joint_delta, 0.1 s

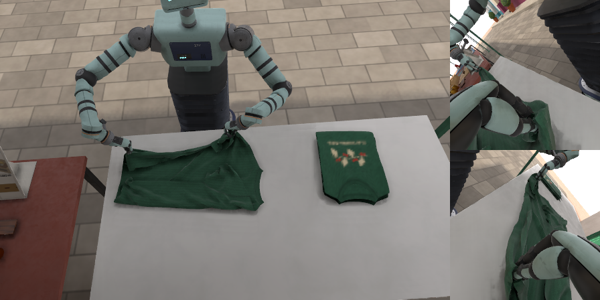R joints 56 67 -44 82 136 -85 -42, 529 -290 84, 1 0 -100, 11 99 0, 0, tips 12 35 106, 17 44 106, 2 40 106. L joints 40 47 -18 106 126 -112 -15, 442 186 85, 0 0 -100, 12 99 0, 0, tips 12 -31 106, 18 -43 106, 2 -40 105. Torso joints 214. Base. Camera 1216 211 1284, -50 -4 -87, -2 100 -4

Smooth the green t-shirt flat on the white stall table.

R472531510549497523509500t503528488i499482492m503491495 L483505509522491508515500t503473488i498518492m502506496 B500500500
